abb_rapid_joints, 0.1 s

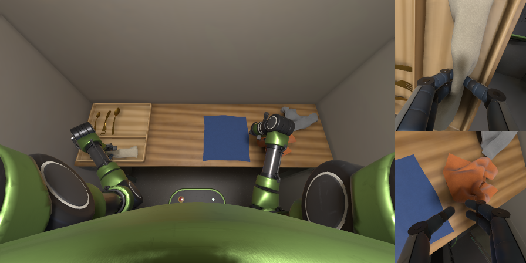R joints 16 -12 117 21 -90 91, 420 -326 124, 13 -38 -92, -35 -88 31, 18, tips 0 -19 145, 12 17 147, -12 17 147. L joints 41 1 89 -14 -114 -37, 356 463 33, 22 0 -97, -97 -13 -22, 0, tips 0 7 143, 12 -8 146, -12 -5 147. Torso joints 794. Base. Head 0 66. Camera 92 0 916, 41 0 -91, 0 -100 0
T_ROB_R: MoveAbsJ [16.4,-12.3,117.0,21.1,-90.5,90.6], vmax, fine, tool0;
T_ROB_R: g_MoveTo 18.4;
T_ROB_R: Set_thumb [0.0,-18.5,145.1];
T_ROB_R: Set_index [11.5,17.1,146.5];
T_ROB_R: Set_middle [-11.5,16.9,146.6];
T_ROB_L: MoveAbsJ [40.7,1.1,89.5,-14.3,-114.0,-36.8], vmax, fine, tool0;
T_ROB_L: g_MoveTo 0.0;
T_ROB_L: Set_thumb [0.0,7.1,143.1];
T_ROB_L: Set_index [11.5,-7.6,145.7];
T_ROB_L: Set_middle [-11.5,-5.3,146.9];
Set_torso [793.8];
Set_base [0.0,0.0,0.0];
Set_head [0.0,65.9];

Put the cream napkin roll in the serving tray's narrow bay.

T_ROB_R: Set_thumb [0.0,-18.5,145.5];
T_ROB_R: Set_index [11.5,17.0,146.3];
T_ROB_R: Set_middle [-11.5,16.8,146.7];
T_ROB_L: MoveAbsJ [40.2,2.3,88.2,-13.8,-114.4,-36.3], vmax, fine, tool0;
T_ROB_L: g_MoveTo 3.2;
T_ROB_L: Set_thumb [0.0,16.7,144.1];
T_ROB_L: Set_index [11.5,-16.1,145.7];
T_ROB_L: Set_middle [-11.5,-13.8,145.9];
Set_base [0.0,-0.1,0.0];
Set_head [0.1,65.8];
